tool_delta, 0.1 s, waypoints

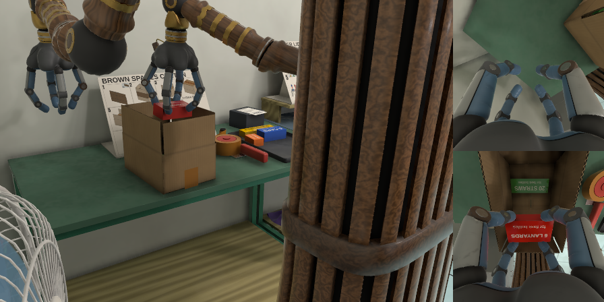R -155 257 1141, -9 99 7, 99 10 -12, 79, tips 0 -50 178, 49 -1 178, -2 49 178, -50 1 178. L -484 263 1128, -3 100 6, 83 -1 55, 50, tips 0 35 179, 35 0 179, 0 -35 179, -35 0 179. Base. Camera 1296, 0 33 94, 100 -1 0

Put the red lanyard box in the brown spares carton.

R497508576496497500485t500506498i490508497m508491497r511492497 L500501500500500500501t500501500i500500500m500500500r500500500 B500500500
